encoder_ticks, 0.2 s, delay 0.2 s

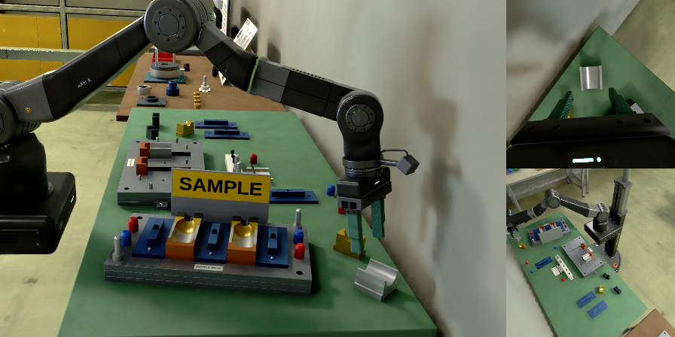R joints 19 67 35 -6 67 30, 757 -329 950, 16 -16 -98, -72 -69 0, 68. Torso joints 487. Base. Camera 423 -1146 1412, 13 92 -37, 99 -12 6
2261,2805,2448,1977,2808,2385,68,487,0,0,2048

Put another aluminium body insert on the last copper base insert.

2273,2871,2364,1969,2820,2399,68,487,0,0,2048
